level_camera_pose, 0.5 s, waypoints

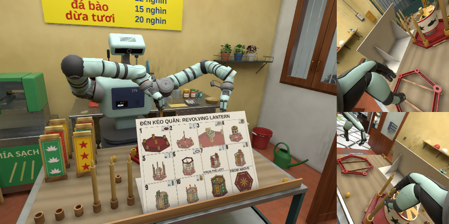R -26 305 910, 25 96 12, 61 -6 -79, 3, tips 13 28 104, 13 49 105, 5 38 53. L 285 324 957, 0 100 0, 21 0 98, 40, tips 13 -13 104, 18 -66 105, 4 -66 105. Base. Camera 510, 1 33 94, 100 -3 0
R493576478525596512561494421003t500500500i500500500m500500500 L571581489500600500521500598040t500500500i500500500m500500500 B500500500

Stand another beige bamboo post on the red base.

R493577478524596513561496421000t501507498i501492497 Lm500499500
